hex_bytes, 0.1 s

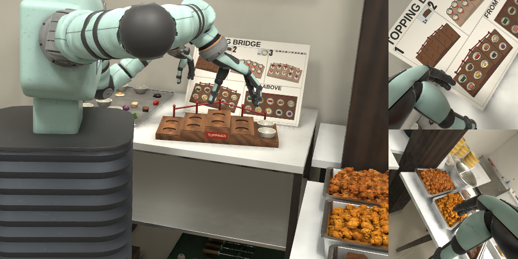R 103 357 1219, 0 100 0, 100 0 8, 81, tips 13 -10 103, 18 89 104, 3 89 105. L -10 506 1974, 0 100 0, -53 0 -85, 66, tips 13 0 104, 18 -78 106, 3 -79 105. Base. Camera 641, 1 33 94, 100 -4 0

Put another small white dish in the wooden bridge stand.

80080080080080080000080080080080080080080080080072279A7F87FA8067B62F1800800800800800800800800800800800800
